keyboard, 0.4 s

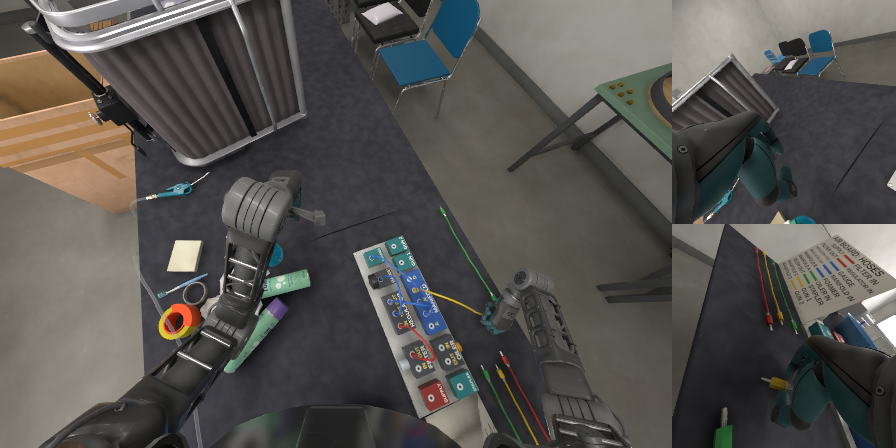R 538 877 -18, -15 99 4, -28 0 -96, 12, tips 17 28 107, 18 66 108, 6 44 74, -11 40 67. L -91 476 235, 0 100 0, 0 0 -100, 11, tips 18 -28 106, 18 -65 107, 6 -43 75, -10 -41 66. Base. Head 0 69. Camera 895, 0 93 36, 100 0 0

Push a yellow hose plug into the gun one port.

R> d3 f9
